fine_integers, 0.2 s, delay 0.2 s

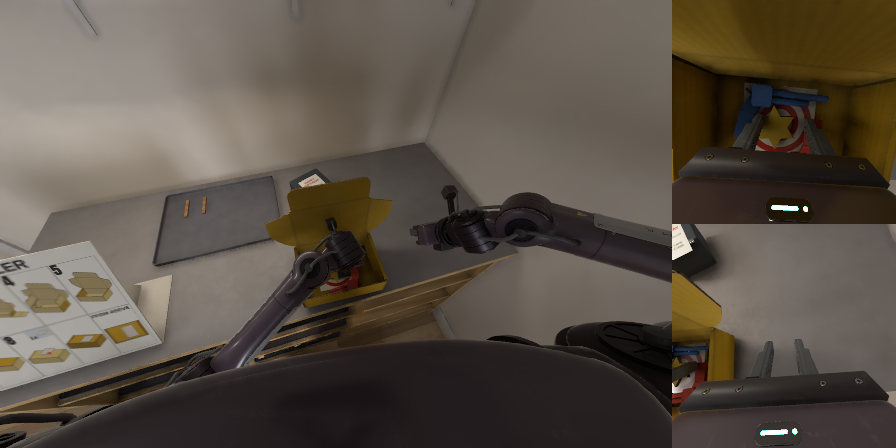R 436 -299 916, 57 5 -82, 9 -100 -1, 30. L 401 -61 832, 28 2 -96, 9 -100 0, 59. Base. Head -9 54. Camera 125 -14 1441, 57 -9 -81, -15 -99 0
43552,-29940,91563,-29632,-1235,-9345,2968,40123,-6062,83200,-31003,-1333,-4413,5937,0,0,0,-1503,9499

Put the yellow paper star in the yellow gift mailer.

43583,-29945,91540,-29633,-1235,-9339,2968,39701,-5566,86759,-30888,-1323,-4707,5985,-1,10,2,-1505,9497
